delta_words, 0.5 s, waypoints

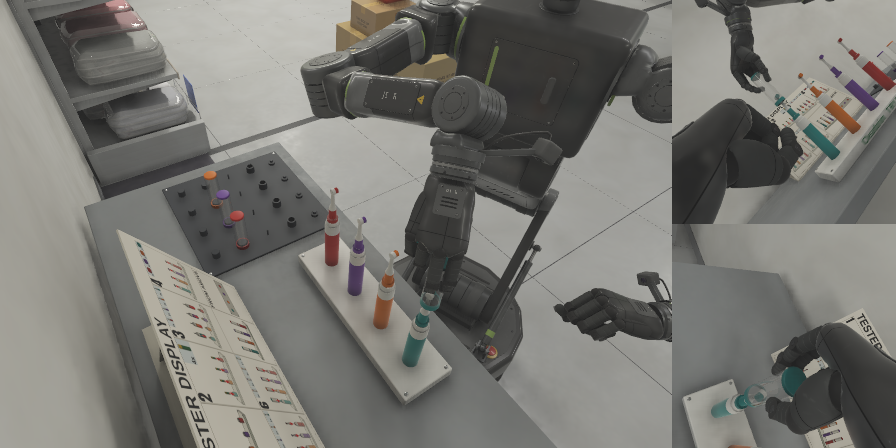R 152 468 361, -1 100 -2, -29 -2 -96, 22, tips 15 27 124, 24 64 125, 6 64 125, -10 43 56, -22 42 51. L 387 624 371, -79 61 -10, 62 77 -15, 0, tips 35 -65 102, 21 -42 64, 6 -40 64, -10 -38 59, -22 -37 55. Base. Camera 741, 1 72 70, 100 -2 0

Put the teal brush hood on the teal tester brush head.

R left 1 down 27 tipaway 0 close 15t501511497i499495498m501494499r500499500l500500500 L right 0 tipaway 0t500500499m500500500r500500500l500500500 B500500500
